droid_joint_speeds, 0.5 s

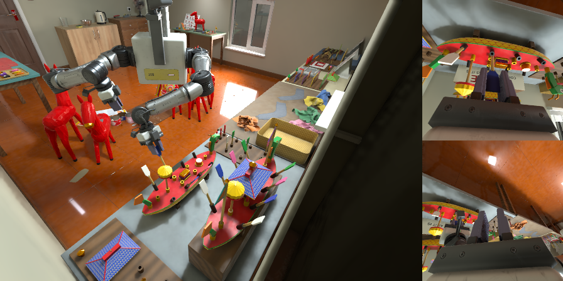R joints 79 42 -65 109 -79 100 150, 473 -158 1080, -13 24 -96, -99 -14 10, 20. L joints 90 6 -104 69 70 -88 116, 640 35 949, 29 35 -89, -77 64 0, 23. Torso joints 324. Base. Camera 1337 208 1552, -78 8 -62, 6 100 4

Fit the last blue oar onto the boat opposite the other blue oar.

[0.00, 0.00, 0.00, 0.00, 0.00, 0.00, 0.00, 0.78, -0.03, 0.00, -0.01, -0.02, -0.03, 0.03, -0.01, 0.99, 0.000, 0.000, 0.000, 0.000]
